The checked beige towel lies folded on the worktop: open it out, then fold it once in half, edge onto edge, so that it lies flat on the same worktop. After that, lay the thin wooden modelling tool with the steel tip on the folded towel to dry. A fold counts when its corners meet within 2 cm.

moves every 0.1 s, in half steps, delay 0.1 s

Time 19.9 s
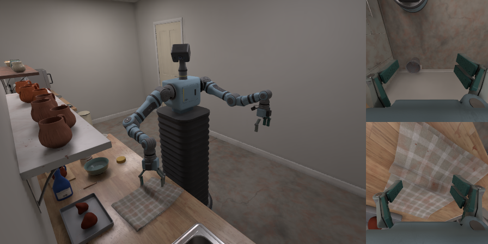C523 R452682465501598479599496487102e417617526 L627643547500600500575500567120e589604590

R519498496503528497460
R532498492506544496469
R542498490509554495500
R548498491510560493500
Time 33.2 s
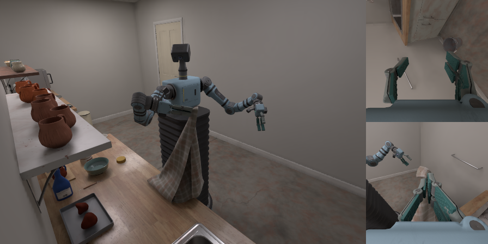C523 R505577468593530520522494403002e442598503 L626636544494557418513582556085e594633627

R541418520497498477500 L481496509479488528500
R544418524495498478500 L481498509484492532500
R545420527488498482500 L483500508488496536497
R545420527487500485500 L483500508490498537494
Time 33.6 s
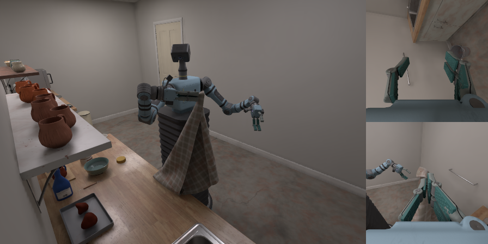C523 R513560473596517520523488403002e448595501 L622635546491544410492589544080e591637636

R546420529487500485500 L481498509489498539500
R543422530485498485500 L480498511490498537500
R544422533485498485500 L479498513490496537500
R544424535484498486500 L477500512489498539495
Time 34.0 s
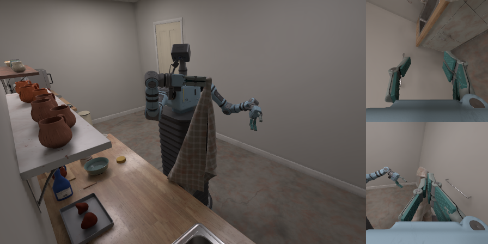C523 R522544478597510520522476406001e458590499 L618635548483534408467586538075e591638641

R544426535484500486500 L477500512489498539500
R546426536487500485500 L477500512490498537500
R546430536489498486500 L475500511490496537497
R546432536490496487500 L475500513490496537494
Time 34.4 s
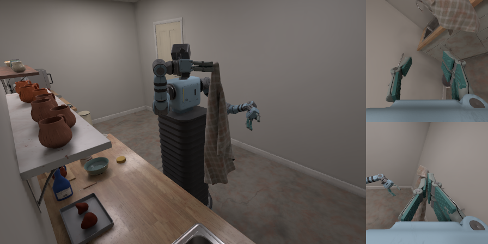C523 R531529486598504520520464409001e469582499 L614635550477522405444577531069e588640646

R545436537498496486500 L475500513490498537500
R543440537506496487500 L475498513488498536500
R541444536512494488500 L475498511488498536500
R541446536514492489500 L475500513490498537495
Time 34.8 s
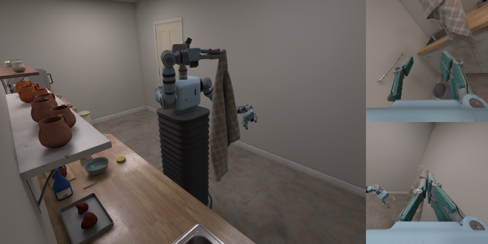C523 R541517493597497524521462410001e479575501 L609635553476509403425561524065e584643652

R542446538516490488500 L472500514489498539500
R543448541516490488500 L467502516489498539500
R541450540516490488500 L456502520488500536497
R542452538516492488500 L445502526486502536495
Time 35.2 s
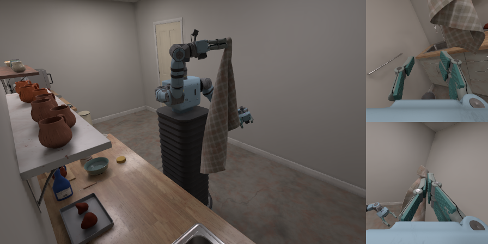C523 R550506501595487530525470408001e488570505 L603635556477495403410540519057e578646657

R541450540516492488500 L439502530485504535500
R539452539516492488500 L439502530485504535497
R538452537516492489500 L437502529486504537500
R536458533513492490500 L440502528486504536500
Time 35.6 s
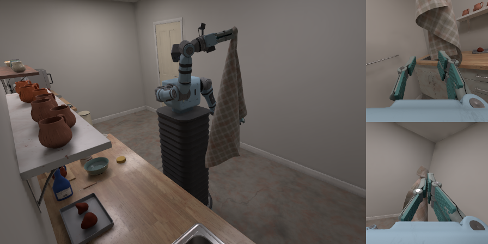C523 R558496509591476534529479407001e496566509 L591635562480480404403518517051e567649664

R528466526510494491500 L446502522487504529500
R519478517510496493500 L462502516491502520500
R508490506 L479500508496502509500
hold
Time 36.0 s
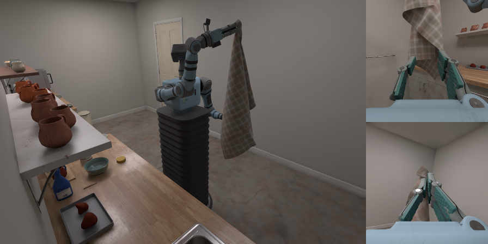C523 R564490514588470536532484407001e501563513 L581636566484470406401500517051e555652668

R501500498
hold
hold
hold
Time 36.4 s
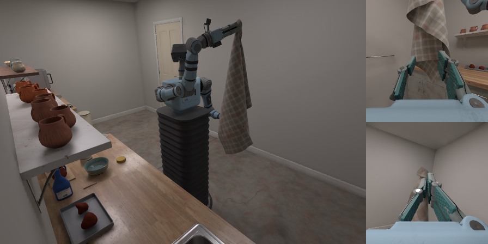C523 R564490514588469536532484407001e501563513 L581636566483469406402500518051e554652668

hold
hold
hold
hold
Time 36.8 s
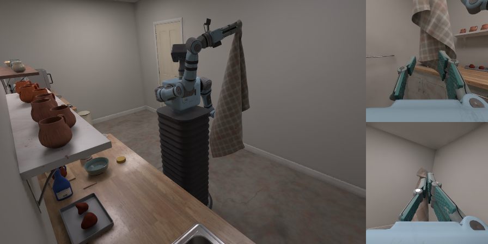C523 R564490514588469536532484407001e501563513 L581636566483469406402500518051e554652668

hold
hold
hold
hold
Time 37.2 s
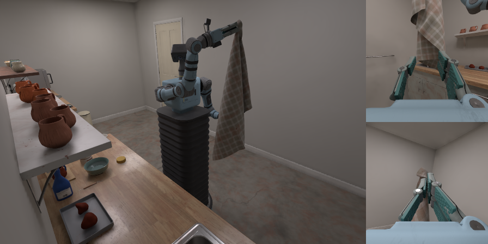C523 R564490514588469536532484407001e501563513 L581636566483469406402500518051e555652668

L500500500
hold
hold
hold
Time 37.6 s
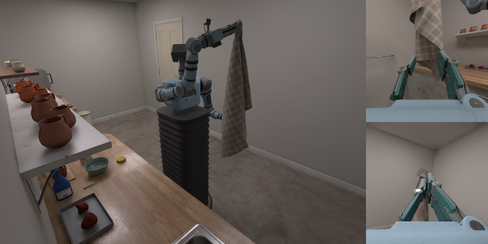C523 R564490514588469536532484407001e501563513 L581636566483469406402500518051e555652668

hold
hold
hold
hold
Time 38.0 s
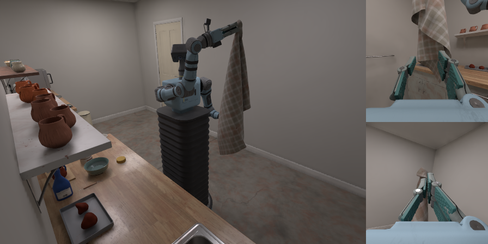C523 R564490514588469536532484407001e501563513 L581636566483469406402500518051e555652668

hold
hold
hold
hold
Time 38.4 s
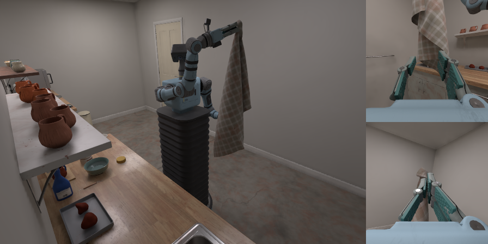C523 R564490514588469536532484407001e501563513 L581636566483469406402500518051e555652668

hold
hold
hold
hold
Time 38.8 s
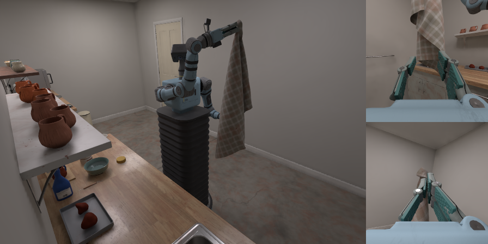C523 R564490514588469536532484407001e501563513 L581636566483469406402500518051e555652668

hold
hold
hold
hold
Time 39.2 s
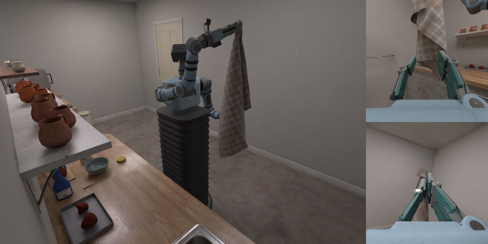C523 R564490514588469536532484407001e501563513 L581636566483469406402500518051e555652668

hold
hold
hold
hold
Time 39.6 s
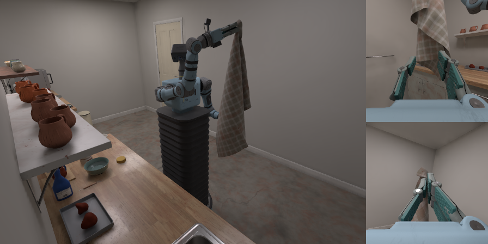C523 R564490514588469536532484407001e501563513 L581636566483469406402500518051e555652668

hold
hold
hold
hold
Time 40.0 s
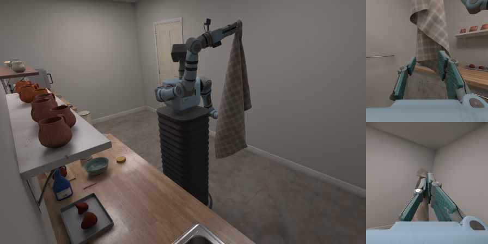C523 R564490514588469536532484407001e501563513 L581636566483469406402500518051e555652668

hold
hold
hold
hold
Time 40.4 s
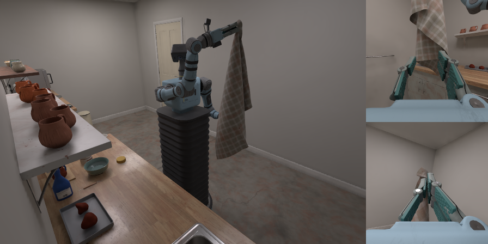C523 R564490514588469536532484407001e501563513 L581636566483469406402500518051e555652668

hold
hold
hold
hold
